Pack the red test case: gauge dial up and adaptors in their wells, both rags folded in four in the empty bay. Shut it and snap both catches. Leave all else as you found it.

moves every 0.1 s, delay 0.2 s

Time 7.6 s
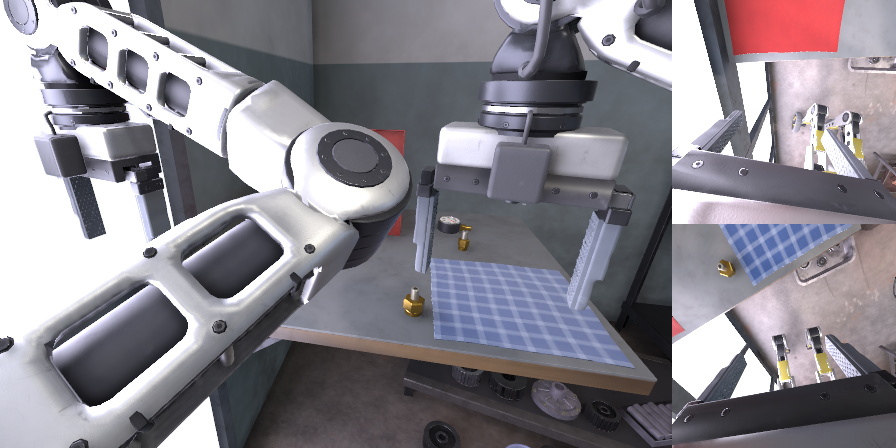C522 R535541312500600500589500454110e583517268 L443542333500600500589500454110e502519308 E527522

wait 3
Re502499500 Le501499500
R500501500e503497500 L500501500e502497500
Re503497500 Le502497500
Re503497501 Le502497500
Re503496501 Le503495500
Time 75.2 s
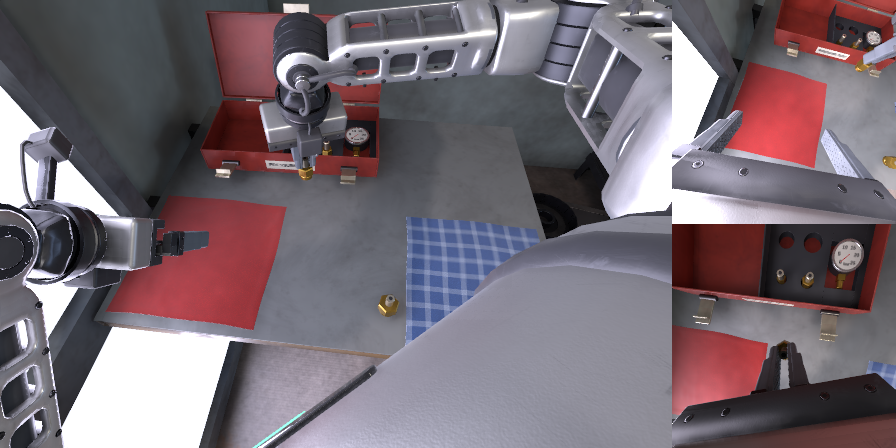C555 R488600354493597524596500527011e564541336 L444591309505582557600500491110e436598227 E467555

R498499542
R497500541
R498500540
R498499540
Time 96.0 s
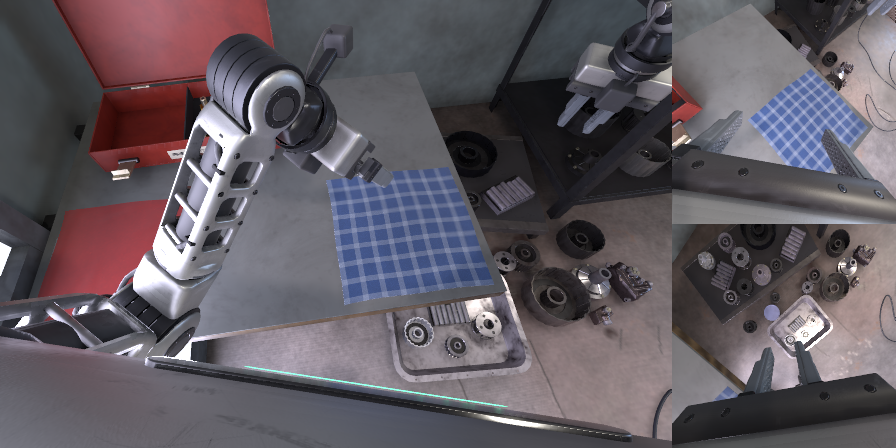C560 R603601356508598517591500458029e612539276 L508590329541582540569500428110e448596272 E508560

R474505495498515502500 L496517507496510509460
R475504495498515502500 L497517506496510509483
R476504496498515502500 L497517506495510509500
R475504496498515502500 L496517507495510509500
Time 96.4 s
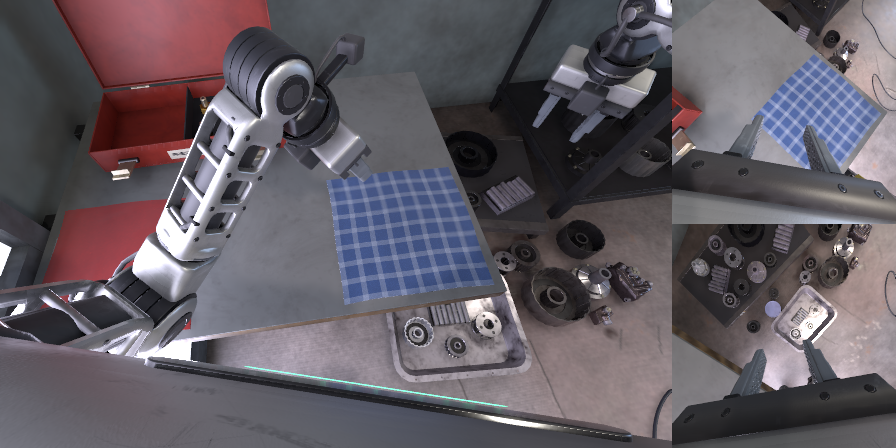C560 R594603354508599513581501442051e610540278 L507596331536588531560504420052e447594276 E508560

R475503496498515502500 L496517507496510509500
R474503496498515502500 L497516507496510509500
R474504496498515503500 L497516507495510509500
R474504496498514503500 L496516507495510509500
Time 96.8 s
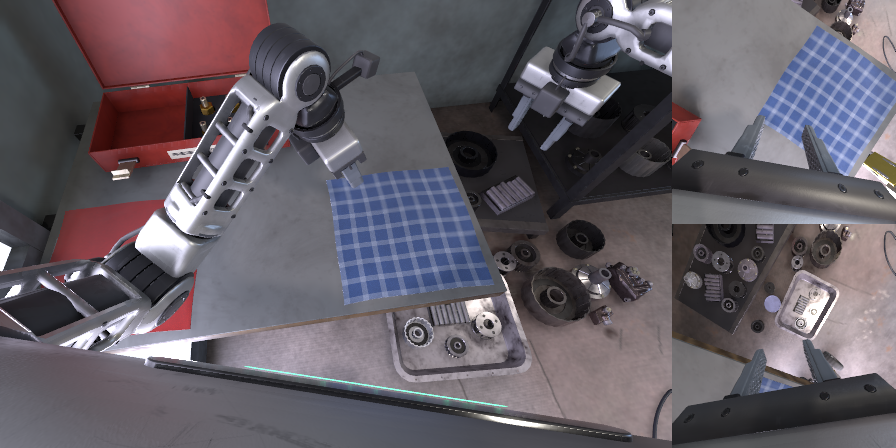C560 R582605352508599508563501423051e606542282 L506604334526595518544505411052e446590283 E508560

R474504497498514502500 L496516506496510508500
R474504497498515502500 L497515506496509508500
R474504495498515502500 L496515507496509509500
R475506494498515502500 L496515508496510509500
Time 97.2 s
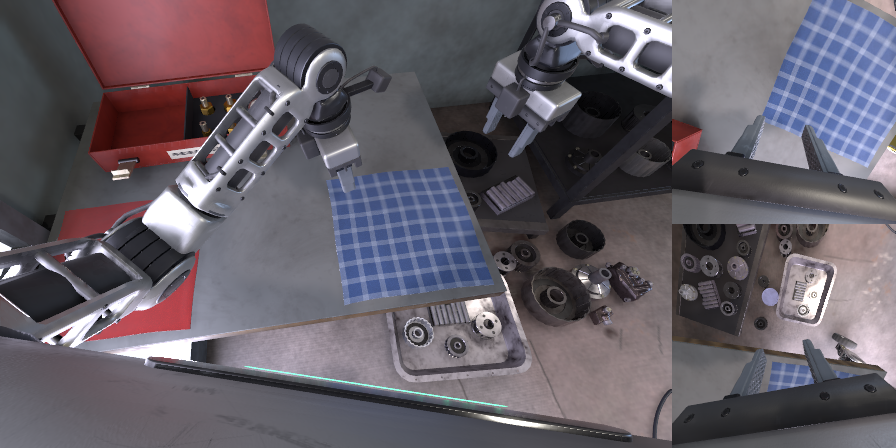C560 R571606351506600504547501412051e602543285 L504611337516598509531504405052e447588287 E508560

R476513495499514503500 L496516508496510509500
R476521496499512503500 L497514507496509508500
R477525496500512502500 L499508504498505505500
R479524496500511502500
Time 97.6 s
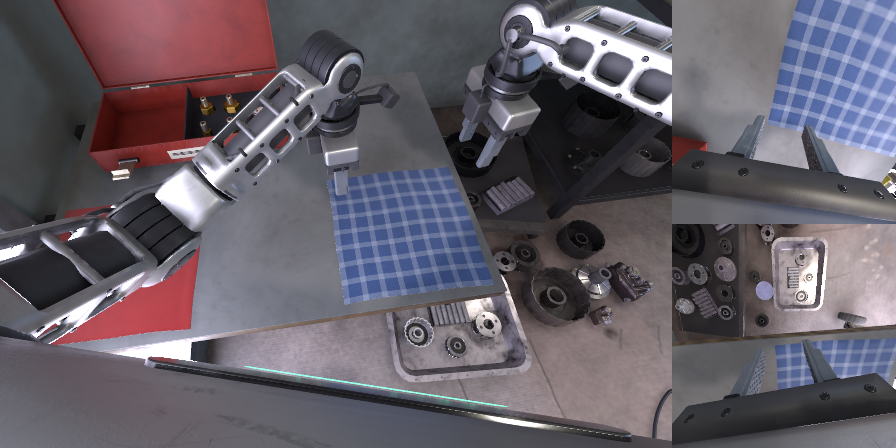C560 R560611349503600501526500403051e597546287 L502617340503600501516501401052e449583292 E508560

R487514497500507501500 L500500500500500500500
hold
hold
hold
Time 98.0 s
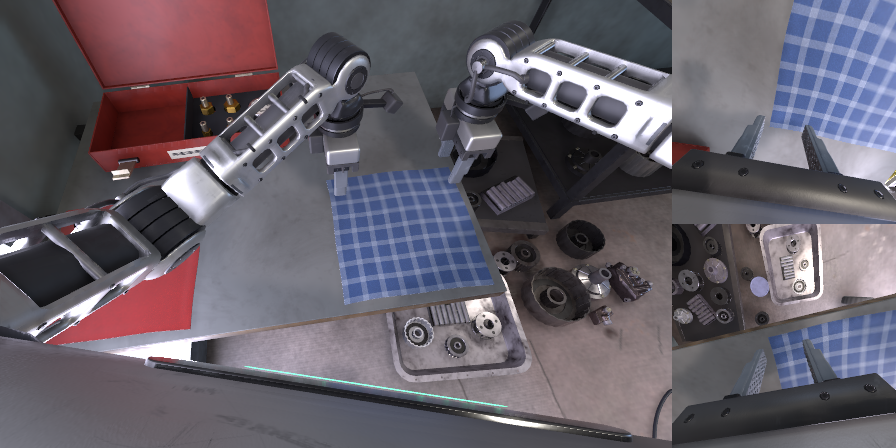C560 R553619347501600500513500401051e593552288 L502619341500600500513500401052e451582294 E508560

R500506501 L500505500
R500512502500500501500 L499511500
R499514502500499501500 L499513500
R499512502 L500512500
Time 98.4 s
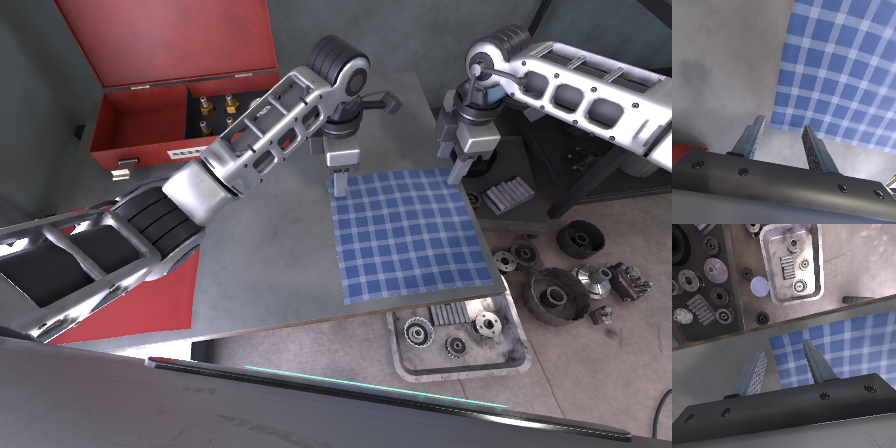C560 R553621348501600500513500401051e592552288 L502620341500600500513500401052e451582294 E508560

R499509502 L500509500
R499507501 L500507500
R499506501 L500506500
R500508500 L500507499
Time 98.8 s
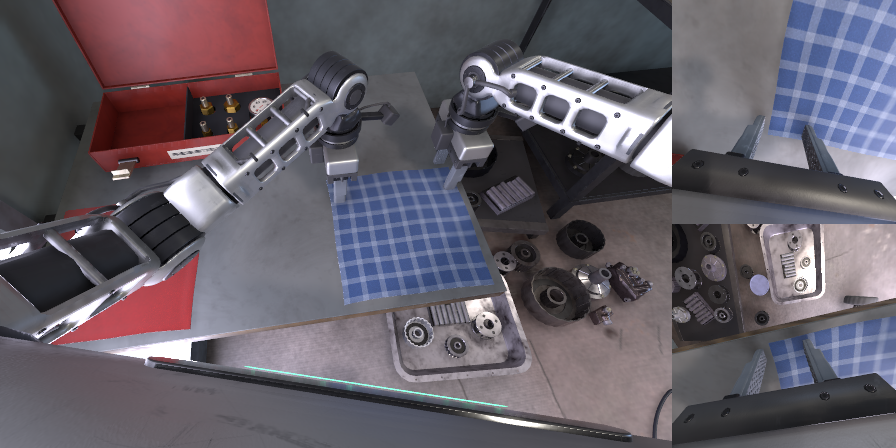C560 R553625349500600500514500401052e590554289 L502625341500600500514500401052e450583293 E508560

R500509500
L500508500
hold
hold
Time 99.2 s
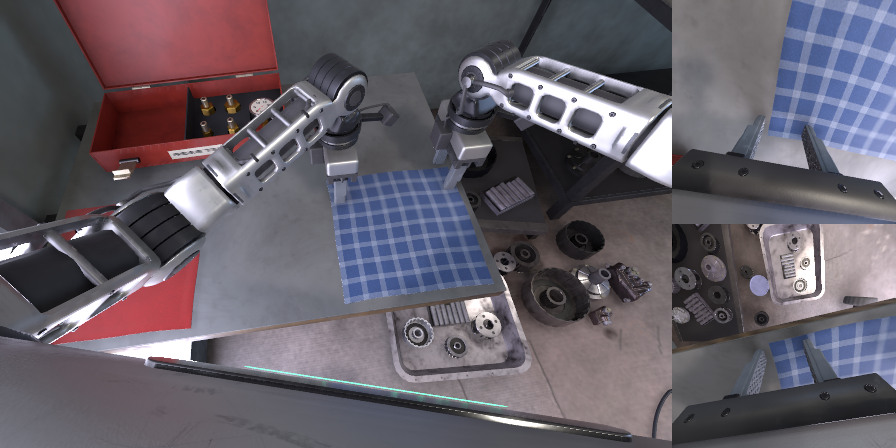C560 R553625349501600499514499401052e589555290 L502625342500600500513500401052e451583293 E508560

R500508500501500501460 L500506499501500500460
R500507500501500501460 L500505499501500500460
R500506501501500501460 L499505501501500500460
R500507501501500501490 L499505502500500500494
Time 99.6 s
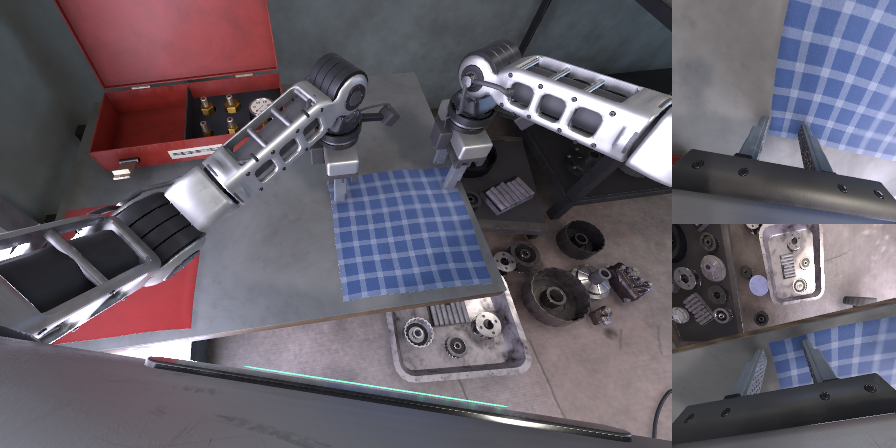C560 R553625349500600499514499401035e589554290 L502625341501600500513500401026e451583293 E508560

R500507501501500500494 L499505501500500501495
R500507500500500500495
R501507500
L499505501500500500500
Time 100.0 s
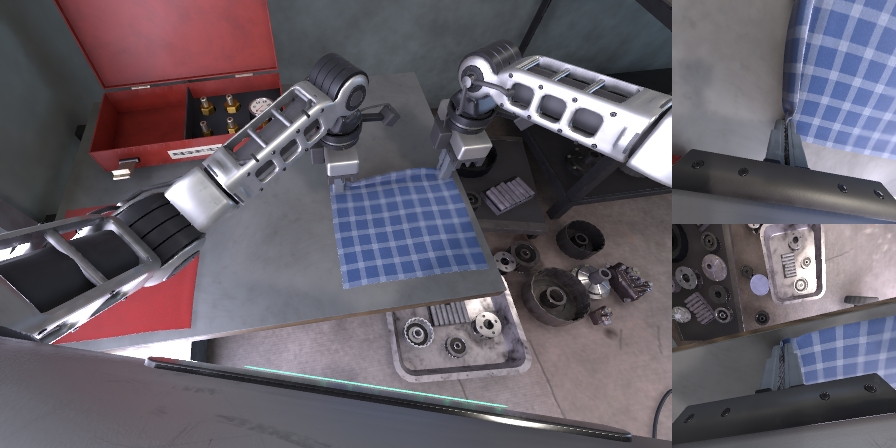C560 R552625349500600500514500401003e590554289 L502625341500600500513500401002e451583293 E508560

hold
hold
R501497498503501501500 L499496500503500501500
R502488496506501501500 L499486498505499501500
R502481494507501501500 L501479495506499501500
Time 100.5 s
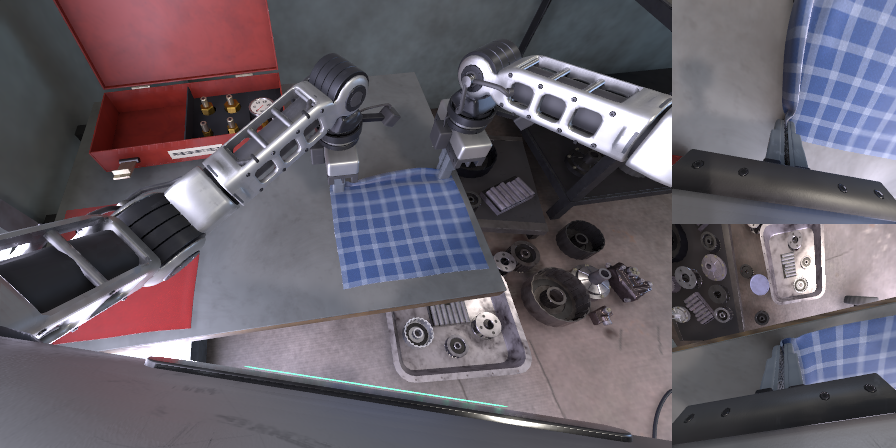C560 R553625349500600500514500401002e591554289 L502625341500600501513501401002e450584293 E508560

R501480491507500501500 L501479492506500501500
R501483489506500501500 L502482490507500501500
R502484487506500501500 L502485488507500501500
R502485484506500501500 L502487485506500502500
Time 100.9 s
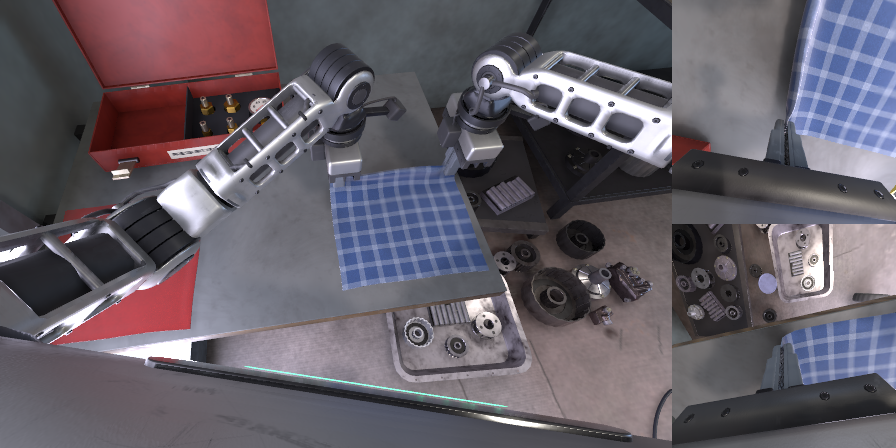C560 R553618346499600510513510401002e598552285 L502617339499600509513509401002e448584292 E508560

R502487482506500501500 L502488483506500501500
R503490481506500501500 L503490481506500501500
R503492480506500501500 L503492479506500501500e496504495
R504495479506500501500 L503495479506500501500e491499502
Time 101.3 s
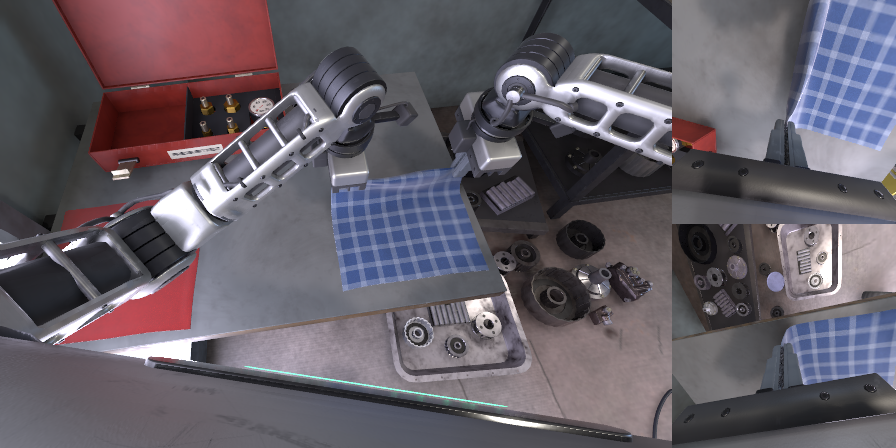C560 R554611338497598520513521403002e609549276 L503610331497598521513521403002e447587289 E508560

R503498479506500501500 L502497480506500501500e488494507
R502500487 L501499487e492494506
R500500496 L500500496
R500501500500500500500 L500500501500500500500
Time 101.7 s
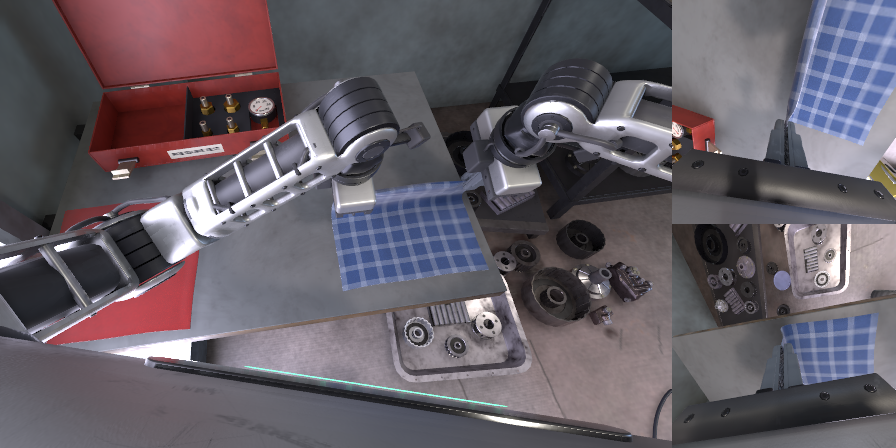C560 R555609329496595530512530405002e615549269 L504608322496595530513530405002e443585290 E508560

hold
hold
hold
L500501500
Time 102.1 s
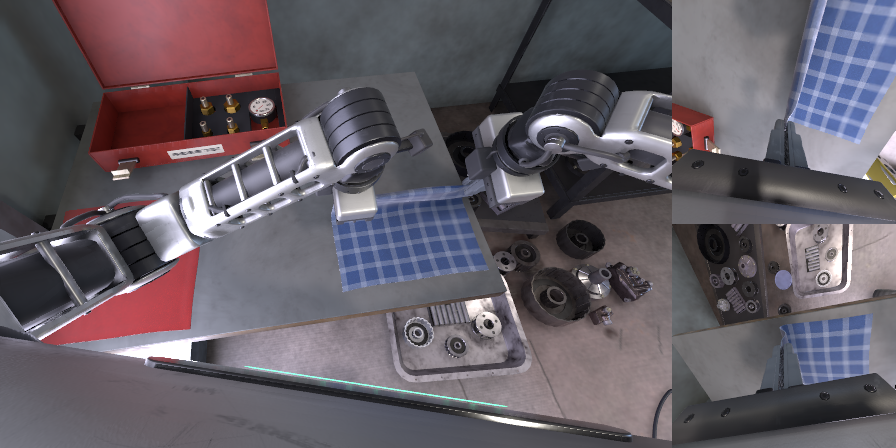C560 R555609329496595530512530405002e615549269 L504608322496595530513530406002e443585290 E508560

Re498510497
Re496520493
R500500500e495523492
Re494523492
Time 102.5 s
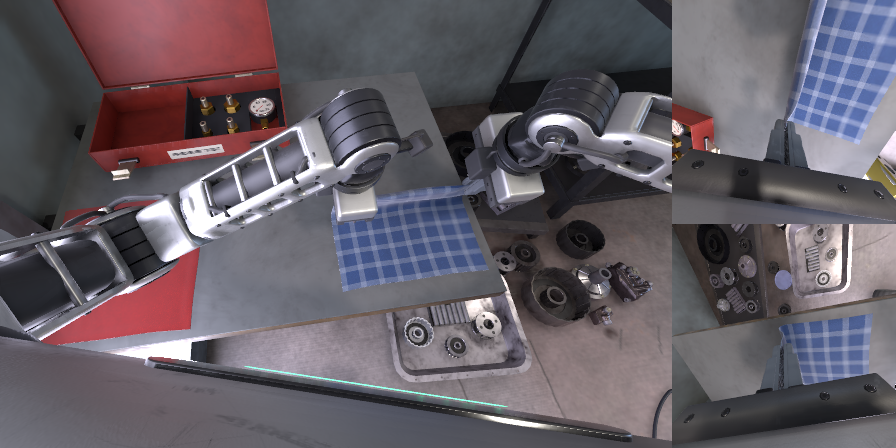C560 R555609329496595530513530405002e615551268 L505608322496595530513530406002e443585290 E508560

Re492523492
Re491523492
Re489524492
Re488524492
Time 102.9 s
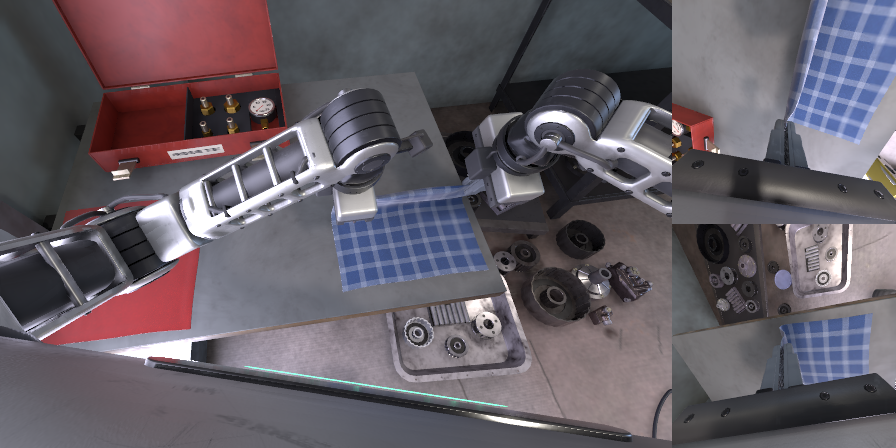C560 R555609329496595530512530405002e612561264 L504609322496595530513530406002e443585290 E508560

R500500499e488522492 L500499499
R502497491503500500500e498513486 L502497489503500501500e496493509
R504493481505500501500e511503478 L505496479505500501500e493484518
R504496477507500501500 L504500476506501501500e495486515
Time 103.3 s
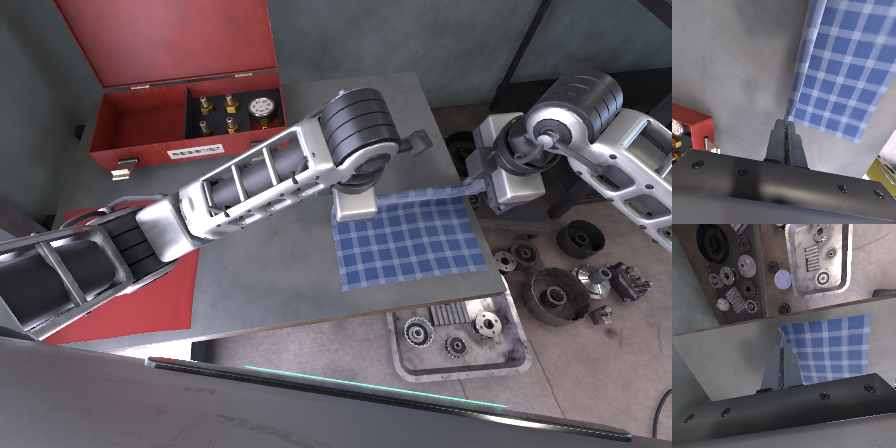C560 R555609328495595530512530406002e607571261 L505608321496595530513531406002e443585290 E508560

R503503479507500501500 L503504478506501501500e498491508
R503508480506499501500 L502507480506500501500e501495505
R503510481506500501500 L502509481506500501500e503497504
R502513483506500501500 L502512483506500501500e505500501
